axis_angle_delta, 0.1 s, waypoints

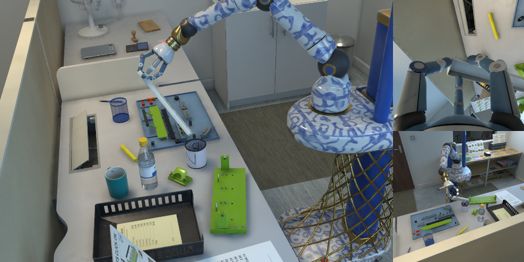R 719 -283 347, 78 10 -62, -49 72 -50, 41, tips 0 -24 144, 26 13 146, -27 17 146. Base. Camera 826 1358 1106, -15 -83 -54, -97 22 -6

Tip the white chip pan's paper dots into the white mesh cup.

position: 0.0 0.0 -0.1; rotation: 0.26 0.73 -0.63 0.1; gripper: 2.7; thumb: -0.1 0.2 0.0; index: -2.4 -0.4 -0.9; middle: 2.5 -0.7 -1.1
base: 0.0 0.0 0.0
